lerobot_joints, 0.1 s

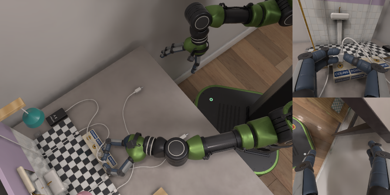R joints -23 -15 118 19 -110 30, 375 -61 737, 43 18 -88, 90 -14 41, 126, tips 0 -75 146, 12 74 147, -12 74 147. L joints 23 -16 102 81 -27 7, 553 407 835, 80 60 -11, 59 -80 -7, 8, tips 0 13 129, 12 -12 130, -12 -13 131. Torso joints 554. Camera 379 499 1684, 9 -37 -92, -98 -20 -2
{"right_j1.pos": -23.1, "right_j2.pos": -14.8, "right_j3.pos": 117.7, "right_j4.pos": 18.9, "right_j5.pos": -110.1, "right_j6.pos": 29.9, "right_grip.pos": 100, "right_thumb_x.pos": 0.0, "right_thumb_y.pos": -74.8, "right_thumb_z.pos": 145.6, "right_index_x.pos": 11.5, "right_index_y.pos": 73.6, "right_index_z.pos": 146.7, "right_middle_x.pos": -11.5, "right_middle_y.pos": 73.6, "right_middle_z.pos": 146.7, "left_j1.pos": 23.4, "left_j2.pos": -15.5, "left_j3.pos": 101.9, "left_j4.pos": 80.8, "left_j5.pos": -27.0, "left_j6.pos": 7.4, "left_grip.pos": 7, "left_thumb_x.pos": 0.0, "left_thumb_y.pos": 13.2, "left_thumb_z.pos": 129.1, "left_index_x.pos": 11.5, "left_index_y.pos": -12.0, "left_index_z.pos": 130.3, "left_middle_x.pos": -11.5, "left_middle_y.pos": -12.6, "left_middle_z.pos": 131.2, "t1.pos": 554.3}

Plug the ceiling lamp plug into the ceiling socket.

{"right_j1.pos": -23.1, "right_j2.pos": -14.8, "right_j3.pos": 117.7, "right_j4.pos": 18.9, "right_j5.pos": -110.1, "right_j6.pos": 29.9, "right_grip.pos": 100, "right_thumb_x.pos": 0.0, "right_thumb_y.pos": -74.8, "right_thumb_z.pos": 145.6, "right_index_x.pos": 11.5, "right_index_y.pos": 73.6, "right_index_z.pos": 146.8, "right_middle_x.pos": -11.5, "right_middle_y.pos": 73.6, "right_middle_z.pos": 146.8, "left_j1.pos": 23.6, "left_j2.pos": -15.9, "left_j3.pos": 102.0, "left_j4.pos": 81.2, "left_j5.pos": -27.2, "left_j6.pos": 7.0, "left_grip.pos": 4, "left_thumb_x.pos": 0.0, "left_thumb_y.pos": 11.7, "left_thumb_z.pos": 128.5, "left_index_x.pos": 11.5, "left_index_y.pos": -9.5, "left_index_z.pos": 128.9, "left_middle_x.pos": -11.5, "left_middle_y.pos": -11.4, "left_middle_z.pos": 130.8, "t1.pos": 554.3}
